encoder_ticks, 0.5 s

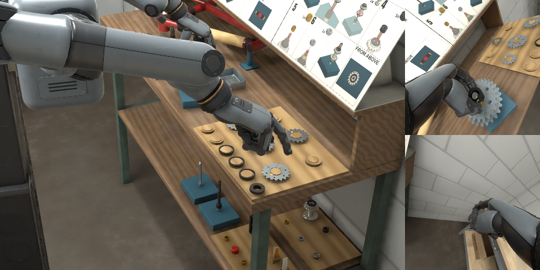R joints 64 147 -75 140 -97 36 -134, 378 -388 363, 9 -3 -100, 94 -34 9, 0, tips 35 77 95, 30 110 121, 6 40 65, -13 38 60. L joints -26 85 -6 118 61 -28 16, 450 427 151, -1 1 -100, -97 26 1, 37, tips 17 -16 124, 26 -70 125, 6 -69 124, -13 -42 58. Torso joints 797. Base. Camera 53 -1368 1094, 19 81 -56, 97 -22 0
2776,3715,1194,3646,946,2459,527,0,35,77,95,30,110,121,6,40,65,-13,38,60,1747,3019,1979,3392,2739,1724,2236,37,17,-16,124,26,-70,125,6,-69,124,-13,-42,58,797,0,0,2048

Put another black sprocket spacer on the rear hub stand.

2776,3715,1194,3646,946,2459,527,0,35,77,94,29,110,120,6,40,65,-13,38,60,1752,3014,1972,3391,2731,1723,2238,23,18,-24,123,26,-66,124,6,-65,123,-13,-42,58,797,0,0,2048
